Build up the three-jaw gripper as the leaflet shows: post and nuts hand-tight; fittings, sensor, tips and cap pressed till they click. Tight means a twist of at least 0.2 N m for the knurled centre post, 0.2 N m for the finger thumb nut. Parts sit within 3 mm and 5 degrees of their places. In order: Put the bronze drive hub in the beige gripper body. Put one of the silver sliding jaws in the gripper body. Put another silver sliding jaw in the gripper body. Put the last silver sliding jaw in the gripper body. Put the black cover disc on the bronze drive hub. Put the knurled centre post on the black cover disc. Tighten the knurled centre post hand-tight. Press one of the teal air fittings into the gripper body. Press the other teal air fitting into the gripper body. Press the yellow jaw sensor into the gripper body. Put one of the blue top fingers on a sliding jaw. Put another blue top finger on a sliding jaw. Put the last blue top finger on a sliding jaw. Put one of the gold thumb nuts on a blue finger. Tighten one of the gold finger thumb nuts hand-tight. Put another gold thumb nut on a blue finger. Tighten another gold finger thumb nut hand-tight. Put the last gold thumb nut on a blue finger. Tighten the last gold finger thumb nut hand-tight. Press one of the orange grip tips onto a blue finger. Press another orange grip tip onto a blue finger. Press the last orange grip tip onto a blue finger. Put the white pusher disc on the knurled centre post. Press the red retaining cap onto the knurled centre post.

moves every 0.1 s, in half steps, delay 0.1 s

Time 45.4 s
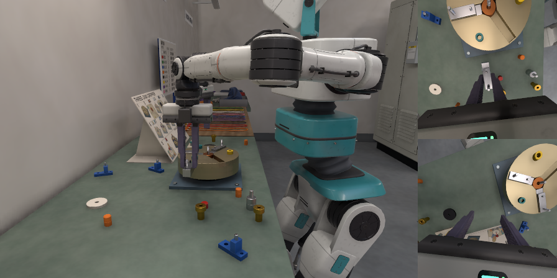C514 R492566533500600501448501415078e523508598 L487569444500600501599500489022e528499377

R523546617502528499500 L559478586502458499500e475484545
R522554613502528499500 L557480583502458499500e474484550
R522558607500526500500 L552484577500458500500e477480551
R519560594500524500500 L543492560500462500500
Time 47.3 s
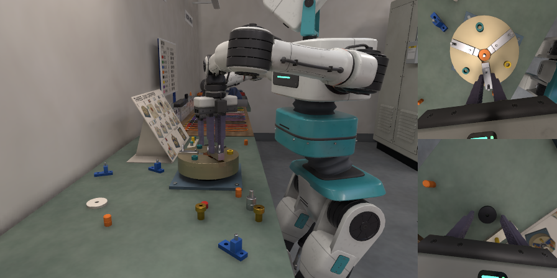C514 R500592575501600501418501442078e561507617 L504568470500600501592500540021e520495394

R500512500 L501504502
R500510500 L501506502
R500510500 L500506500
R500508500 L500508500
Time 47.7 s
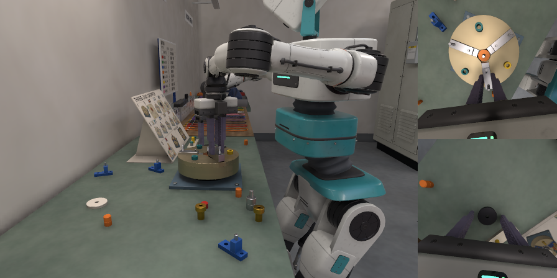C514 R500594575501600501419501442078e560508617 L505570470500600501592500540021e519495395

R498506501 L500508500
L500508500
L500508500
L500510500
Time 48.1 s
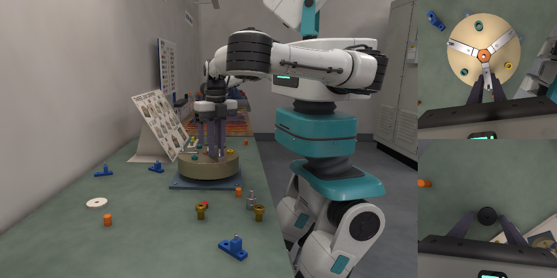C514 R500595575501600501419501442078e560508617 L504572470500600501592500540021e519496395

L500510500
L500508500
hold
L500498500
hold
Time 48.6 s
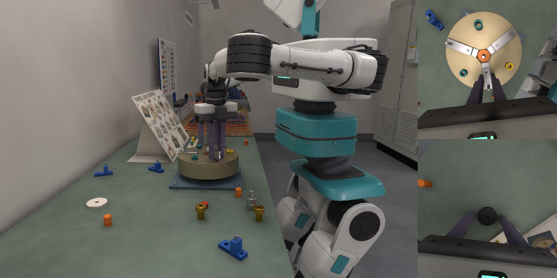C514 R500595575501600501419501442078e560508617 L504573470500600501592500540021e519497395

hold
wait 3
R500500500500500500460 L500500500500498500524
R500500500500500500460
R500500500500500500460 L500500500500500500500
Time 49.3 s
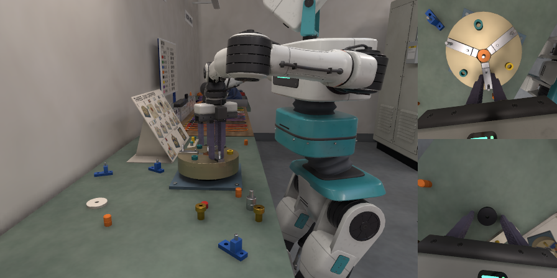C514 R500595575501600501419501442078e560508617 L504573470500600501591500541021e519497395

R500500500500500500460
R500500500500500500490
R500500500500500500490
R500496500500498500490 L500496500
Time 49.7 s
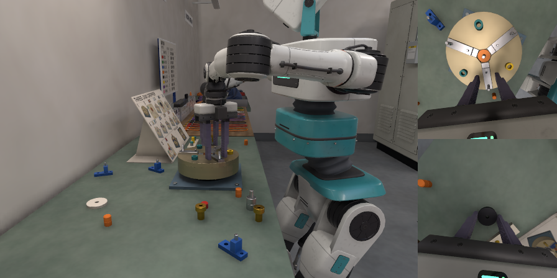C514 R500595575501600501419501442057e560508617 L504573470500600501592500540045e519497395

R500486497 L500486500
R499476483500492500500 L502470499500498500500
R499470462500484500500 L503452495500496500500
R499464433500476500500 L509448482500494500500
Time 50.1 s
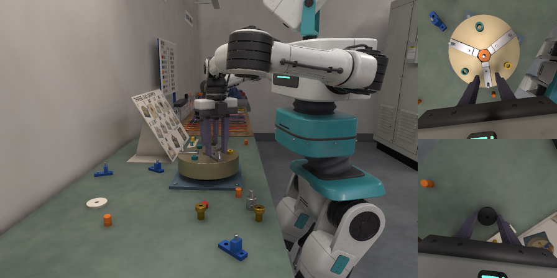C514 R500592573501600501421501438057e560508617 L505568470500600501591500541045e519496395

R498460405500472500500 L517454467500490500500
R498456389500472500500 L527472446500484500500
R500458385500472500500 L536494428500480500500
R500458385500472500500e402508449 L541514416499478498500
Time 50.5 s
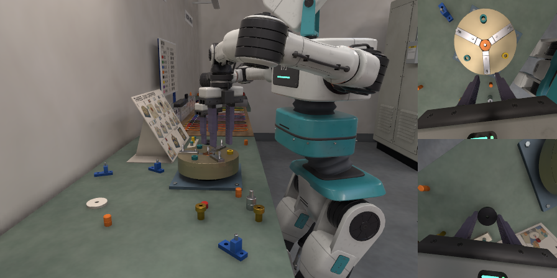C514 R499582548500600502438502422057e541512611 L510561459499600501586500551045e526491383

R500458385499474498500e402502439 L543530411499478498500
R498460386499474498500 L543540414500480497500
R499462383498472501500 L541546416500480497500
R497464385498472501500 L539548420499480498500e570522434
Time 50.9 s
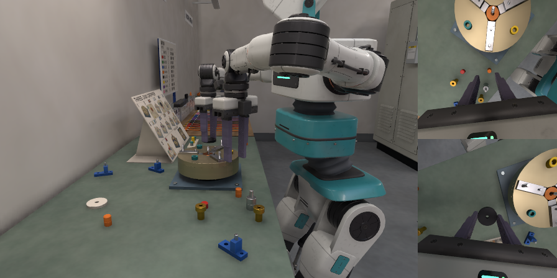C514 R499574523500600502455502411057e520512595 L519569439500600502576499565045e539496365

R499464383500474500500 L536548428498480501500
R497464385500472500500 L529542441500482500500
R497464385498470501500 L522536458499486498500
R496468393497472500500 L513530476499490498500
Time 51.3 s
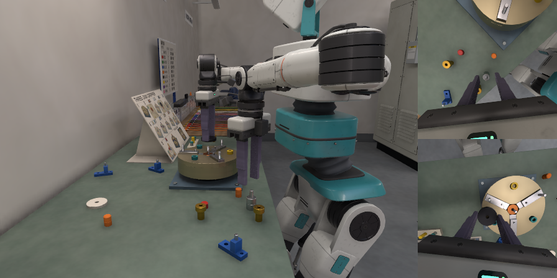C514 R498567501500600503473502404057e507511577 L524577427499600502568499573045e551500356

R498478410497474500500 L505526490
R498490436498480501500 L500520497
R499504464498486501500 L500516500
R498512486498490501500 L498510501
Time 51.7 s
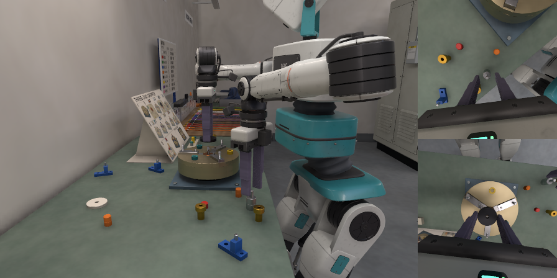C514 R498563483499600502491502400057e500508556 L525583425500600501566499575045e554504354

R500514497 L498506501
R500510500
R501508502
hold
